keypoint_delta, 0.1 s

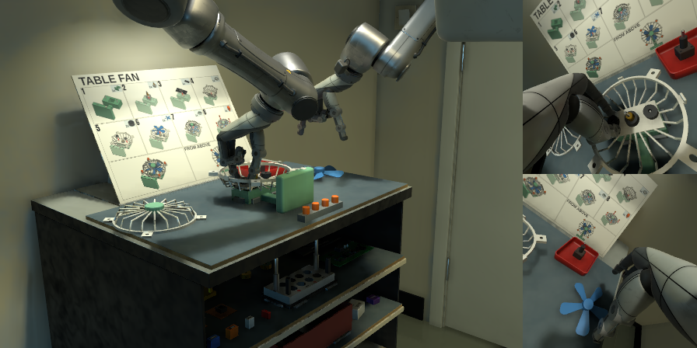R 137 233 1296, 0 100 0, -73 0 68, 73, tips 9 -10 133, 16 112 134, 7 47 80, -11 44 71. L -44 285 1095, -1 100 0, 90 1 -44, 6, tips 16 -33 134, 17 -64 135, 7 -47 75, -11 -44 67. Camera 346, 0 25 97, 100 2 0

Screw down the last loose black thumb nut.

R500500500503501498497501504t500499499i500500500m500500500r500500500 L499500499489500497514500507t502481494i503516494m500500498r500500497
